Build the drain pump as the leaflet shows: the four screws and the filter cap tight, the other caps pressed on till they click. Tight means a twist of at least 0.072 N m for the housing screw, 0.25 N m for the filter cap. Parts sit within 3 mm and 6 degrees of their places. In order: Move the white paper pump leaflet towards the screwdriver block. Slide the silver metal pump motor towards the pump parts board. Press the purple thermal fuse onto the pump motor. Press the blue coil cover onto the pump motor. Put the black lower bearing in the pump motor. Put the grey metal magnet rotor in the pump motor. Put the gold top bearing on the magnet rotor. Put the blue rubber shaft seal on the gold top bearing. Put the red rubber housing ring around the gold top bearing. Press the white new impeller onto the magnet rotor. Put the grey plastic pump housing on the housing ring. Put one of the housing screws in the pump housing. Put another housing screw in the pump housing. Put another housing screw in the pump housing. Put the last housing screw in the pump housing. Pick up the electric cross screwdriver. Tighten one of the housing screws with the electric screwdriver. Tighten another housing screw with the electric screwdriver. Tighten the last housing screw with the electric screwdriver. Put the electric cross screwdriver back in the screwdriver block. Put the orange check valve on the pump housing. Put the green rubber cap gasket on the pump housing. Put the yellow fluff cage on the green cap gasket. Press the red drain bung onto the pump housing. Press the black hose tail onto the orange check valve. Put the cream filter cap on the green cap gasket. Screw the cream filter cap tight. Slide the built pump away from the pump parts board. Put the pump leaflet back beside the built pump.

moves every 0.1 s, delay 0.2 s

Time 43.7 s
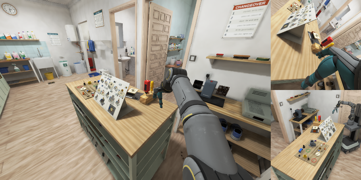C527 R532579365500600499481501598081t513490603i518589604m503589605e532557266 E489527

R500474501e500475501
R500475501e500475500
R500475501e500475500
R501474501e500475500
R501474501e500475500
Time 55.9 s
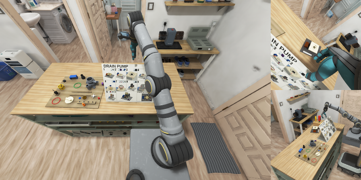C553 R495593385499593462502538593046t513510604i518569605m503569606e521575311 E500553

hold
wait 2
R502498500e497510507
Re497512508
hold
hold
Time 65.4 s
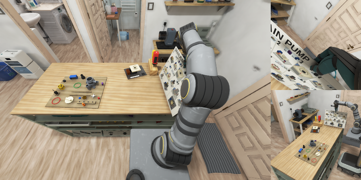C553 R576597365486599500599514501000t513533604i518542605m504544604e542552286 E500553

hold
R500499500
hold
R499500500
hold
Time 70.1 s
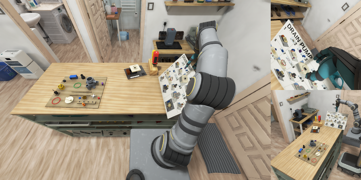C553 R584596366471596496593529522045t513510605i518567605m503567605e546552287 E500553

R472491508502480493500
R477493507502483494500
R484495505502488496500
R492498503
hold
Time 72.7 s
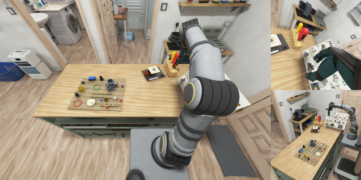C553 R568592371488599492580515558045t513510605i518567605m503567605e542550281 E500553

Rt500496501i500506500m500502500
Rt500483500i500520497m500513499
Rt499470493i500529492m500527494
Rt499468487i500533486m500534489
Rt500475485i500523488m500529488
Ri500513491m500517491
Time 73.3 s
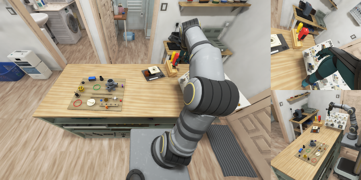C553 R568592371488599492580515558081t512488602i518591601m503587603e542550281 E500553

Rt501494494i500505496m500508495
Rt500498497
R500501501t500501501i500499501m500497502
R497506507500496499500t500507506i500493506m500494504
R494512514500491497500t500509508i500490508m500495504
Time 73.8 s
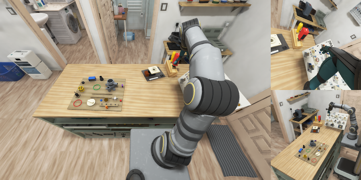C553 R568592371488599492580515558081t513469589i518610590m503610591e542550281 E500553

R489519522500485496500t500503503i500495504m500495504
R486523528500481495500i500496503m500495504
R483526531501479494500t500499499
R483527532501479494500t500502501
R482527532501479494500t500504502
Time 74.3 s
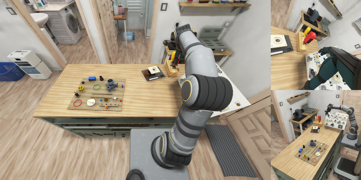C553 R564599379494599490569511572081t513475595i518601597m503602598e542551284 E500553

R482527533501478494500i500497502m500498501
R482527533501478493500t500501500i500499500m500499500
R482527532501478494500t500501501i500500499m500501500
R482527531501478494500m500501500
R483527531501479494500
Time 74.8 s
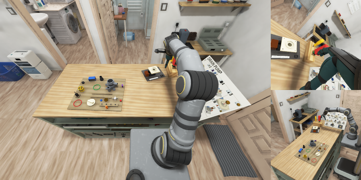C553 R557611393508599491542505590081t513479597i518598599m503599599e542556293 E500553

R484527530501479494500i500501500
R483526530501479494500
R484524528501478494500
R484523526501478494500
R487521522501478494500
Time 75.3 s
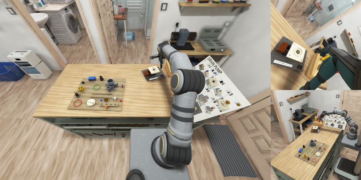C553 R549623407519598496511502599081t513479598i518600598m503600599e543563304 E500553

R489518519502478494500
R491516517502479494500
R491516516501480494500
R490521518500486496500
R489526521
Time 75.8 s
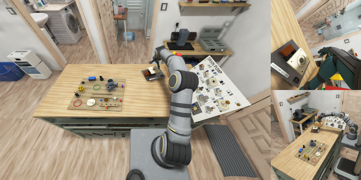C553 R544631417529596506477501597081t513479598i518600598m503600599e545572311 E500553

R490528520
R493526516501499500500
R497517509
R499508504
hold
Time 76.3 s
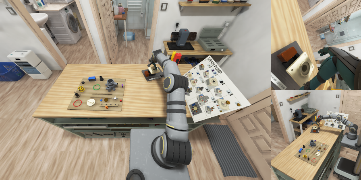C553 R540642425531595508468502595081t513479598i518600598m503600599e544584319 E500553

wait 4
R501499500
hold
R501499500
hold
hold
R503509501
R505518502
R507525503
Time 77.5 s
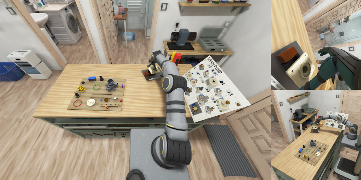C553 R539643426531595509468501595081t513479598i518600598m503600599e543586320 E500553

R507525503
R507523502
R506519501
R504512500
hold
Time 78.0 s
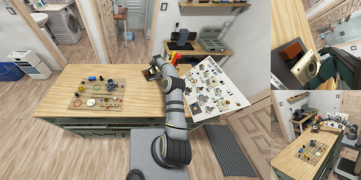C553 R542653427531595509468501595081t513479598i518600598m503600599e544591322 E500553

hold
hold
Rt500502501i500497502m500496502
Rt500505502i500495503m500494503
Ri500495503m500495503
Rt500503502i500495503m500495503
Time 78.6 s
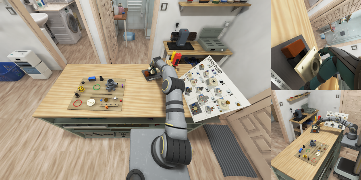C553 R543656427531595509468501595081t513480598i518599598m503600600e544592322 E500553

Ri500496503m500495503
Rt500501501i500496503m500495503
Rt500502501i500494503m500495501
Rt500505503i500498501m500495501
Rm500499500
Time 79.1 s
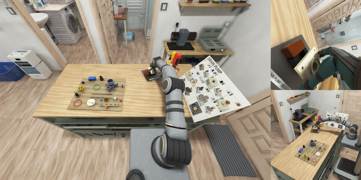C553 R543656427531595509468501595081t513484601i518593603m503591605e544592322 E500553

Rt500506502m500501500
Rt500506502i500494503m500497501
Rt500516504i500485505m500491501
Rt500528504i499478505m500487501
Rt501532503i499476505m500486501
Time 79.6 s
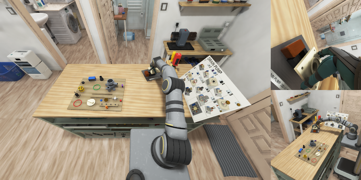C553 R543656427531595509468501595081t513489603i518592603m503590605e544592322 E500553

Ri500477505m500488501
hold
Ri500479504
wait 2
R498502491499503500500
R494502482499505500500
R490502472499507499500
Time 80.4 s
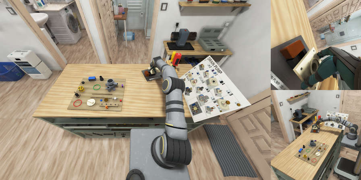C553 R542655428530595510468500595081t512489603i517590604m503587606e544592322 E500553

R488503464498509500500t504530503
R487506458497510500500
R486510459496511500500t503519500i503481503m501486500
R488511459495511499500t503523492i503471495m501467498e474475481
R489510457495512499500t502520490i504471494m499468497e474478481
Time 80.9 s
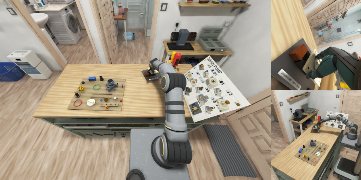C553 R538653419530595509478497597055t512516607i514578607m503589605e538578317 E500553

R486511456495512499500i505473493m500475496
R487509460496512500500t501513493i501481493m500483497
R486502460498512500500t501508497i500489497
R485500459499511500500t498486507i501506504m500503503
R485500460499511500500t499488507i501503503m500502504
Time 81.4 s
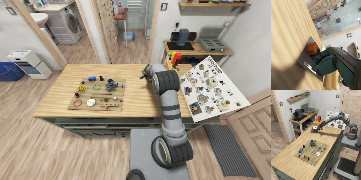C553 R533656402532595502493500600000t514540598i517549602m504556603e526568307 E500553

R485501461499511500500t499492505i501501502m500500503
R485501462499512500500t500501502i500497501
R485500462500511499500t500504500i500495500m500494500
R485500462500511500500t500505500i500494500m500494500
R485500461500511500500t500505500i500494500m500494500
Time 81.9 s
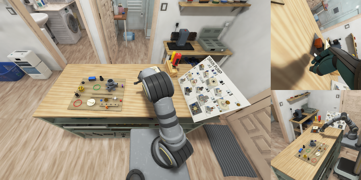C553 R525656382531595495512501599007t513531605i518550606m503550606e516562297 E500553

R485500461499511500500t500504499i500496499m500498499
R486499462499511500500t502516493i499488495m500494497
R487499465499511500500t503526487i498481491m501491495
R488499468499510500500t504528485i498480490m501490495
R489500472499509500500
